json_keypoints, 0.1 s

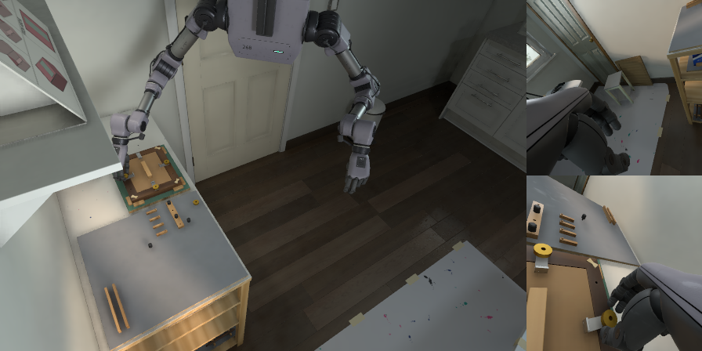R 412 -520 65, 3 0 -100, 100 0 3, 28, tips 15 26 124, 22 69 125, 5 68 125, -11 40 63, -27 39 57. L 401 401 202, 0 -1 -100, -100 1 0, 34, tips 15 -23 124, 23 -71 125, 5 -71 125, -11 -40 66, -27 -38 60. Base. Camera 1288 117 1142, -68 -4 -73, -14 99 8
{"right": {"points": [409.2, -519.7, 184.5, 388.4, -520.3, 64.0, 436.2, -520.1, 65.2], "thumb": [14.6, 25.7, 123.9], "index": [22.4, 68.5, 125.1], "middle": [5.0, 68.4, 124.8], "ring": [-11.4, 40.0, 63.5], "little": [-27.3, 38.5, 56.6]}, "left": {"points": [400.9, 402.1, 321.9, 374.6, 401.2, 201.8, 428.3, 400.9, 202.1], "thumb": [15.2, -22.6, 124.0], "index": [22.7, -71.2, 125.2], "middle": [5.0, -71.3, 125.1], "ring": [-11.3, -40.4, 65.5], "little": [-27.1, -37.9, 59.8]}, "base": [0.0, 0.0, 0.000]}

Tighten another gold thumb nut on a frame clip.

{"right": {"points": [409.5, -522.5, 184.5, 389.5, -529.3, 63.9, 435.1, -512.5, 65.2], "thumb": [15.4, 25.0, 123.9], "index": [22.1, 68.0, 125.1], "middle": [5.0, 68.5, 124.8], "ring": [-11.4, 40.3, 65.8], "little": [-27.4, 37.9, 59.2]}, "left": {"points": [401.2, 402.0, 322.2, 374.8, 401.3, 202.0, 428.8, 401.0, 202.3], "thumb": [15.1, -22.7, 124.0], "index": [22.7, -71.3, 125.3], "middle": [5.0, -71.1, 124.3], "ring": [-11.4, -40.4, 65.6], "little": [-27.2, -38.1, 59.3]}, "base": [-0.1, 0.0, 0.000]}
